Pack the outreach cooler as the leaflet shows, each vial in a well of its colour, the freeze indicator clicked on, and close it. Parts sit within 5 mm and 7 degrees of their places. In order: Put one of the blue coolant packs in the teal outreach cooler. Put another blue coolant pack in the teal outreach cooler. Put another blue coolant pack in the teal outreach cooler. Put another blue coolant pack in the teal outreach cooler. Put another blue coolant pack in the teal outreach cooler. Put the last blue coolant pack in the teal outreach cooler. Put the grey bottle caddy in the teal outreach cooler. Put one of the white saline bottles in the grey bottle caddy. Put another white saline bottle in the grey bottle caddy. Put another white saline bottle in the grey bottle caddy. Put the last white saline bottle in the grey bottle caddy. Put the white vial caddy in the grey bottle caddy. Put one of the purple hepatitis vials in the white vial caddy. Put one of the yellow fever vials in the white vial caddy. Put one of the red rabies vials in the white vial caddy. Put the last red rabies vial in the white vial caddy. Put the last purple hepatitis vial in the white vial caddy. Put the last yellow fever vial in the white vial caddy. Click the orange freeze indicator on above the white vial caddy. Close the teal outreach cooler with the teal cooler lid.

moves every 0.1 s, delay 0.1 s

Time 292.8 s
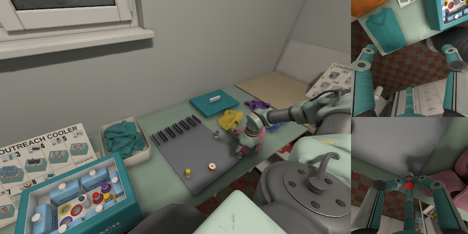C541 R586670371499600500586500552015t500485645i513507645m486507645e607561324 L345549236500600500579500561142t500582647i571459647m429459647e385496178 E462541

R495478498t500509496
R485468493
R472463487
R458465480
R447468476
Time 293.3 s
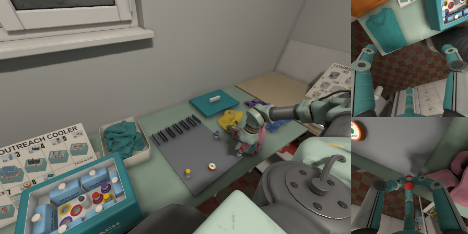C541 R582662369499600500585500552015t500484645i513507645m486507645e610560320 L345549236500600500579500561142t500582647i571459647m429459647e385496178 E462541

R440473474
R437474473499500501500
R437475472
R437475472
R437475472500501501500
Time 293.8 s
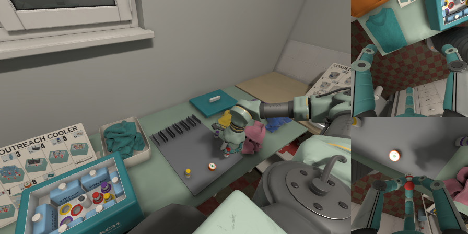C541 R556649358499600500585501552015t500484645i513507645m486507645e608559323 L345549236500600500579500561142t500582647i571459647m429459647e385496178 E462541

R437475472
R437475472
R437476472500500501500e462501536
R437476472e456499538
R437475472e449497539
